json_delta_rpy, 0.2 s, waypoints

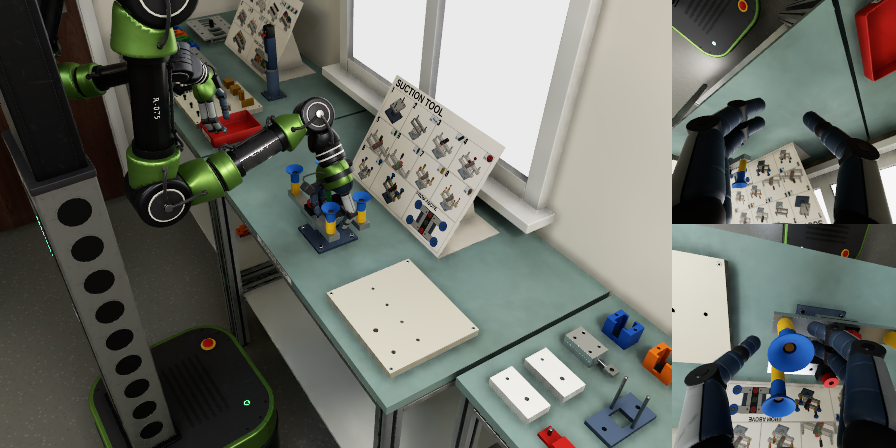R 368 -276 138, -1 8 -100, -17 98 8, 52, tips 0 -35 146, 12 34 147, -12 34 146. L 318 165 188, 26 -6 -96, 68 72 14, 42, tips 0 30 145, 12 -29 146, -12 -29 146. Base. Camera -213 -1152 970, 43 64 -63, 83 -56 -1

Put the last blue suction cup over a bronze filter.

{"right": {"position": {"x": 0.0, "y": -0.9, "z": 2.6}, "thumb": {"thumb_x": 0.0, "thumb_y": 0.1, "thumb_z": 0.1}, "index": {"index_x": 0.0, "index_y": -0.1, "index_z": 0.1}, "middle": {"middle_x": 0.0, "middle_y": 0.4, "middle_z": -0.1}}, "left": {"position": {"x": 0.1, "y": -0.1, "z": -0.1}, "thumb": {"thumb_x": 0.0, "thumb_y": -0.3, "thumb_z": 0.0}, "index": {"index_x": 0.0, "index_y": 0.5, "index_z": -0.1}, "middle": {"middle_x": 0.0, "middle_y": 0.6, "middle_z": -0.1}}}
